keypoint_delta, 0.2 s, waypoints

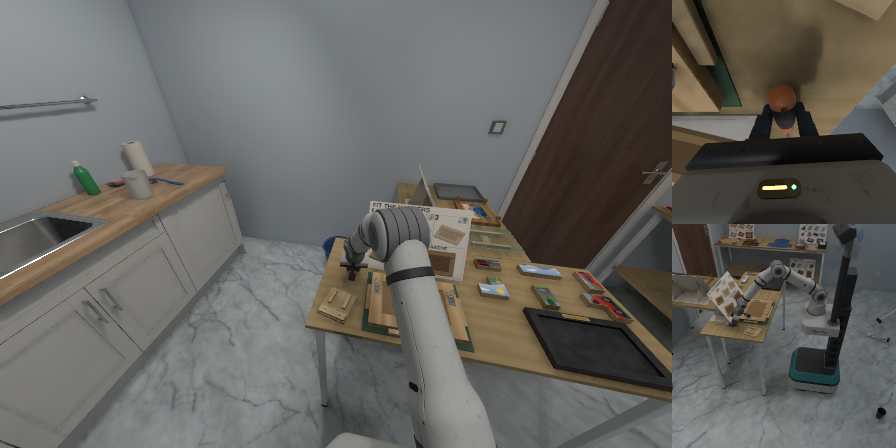R 76 702 707, 3 91 42, -100 0 8, 33. Base. Camera 1531, 0 55 83, 100 0 0

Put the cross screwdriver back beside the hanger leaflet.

R500500500493500501507500499 B500500500
